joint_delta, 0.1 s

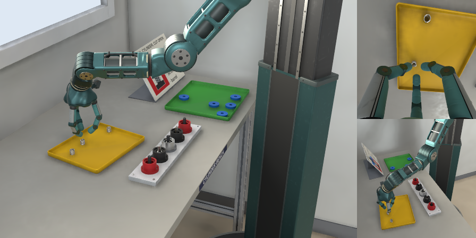R joints 35 32 58 -35 -70 -116, 465 -338 877, -1 1 -100, 5 100 1, 24, tips 0 -20 152, 17 10 152, -18 10 153. Torso joints 781. Base. Camera 1043 892 1576, -55 -71 -45, -79 61 1

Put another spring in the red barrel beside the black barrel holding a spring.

R501512463494528515501t500500500i500500500m500500500 B500500500
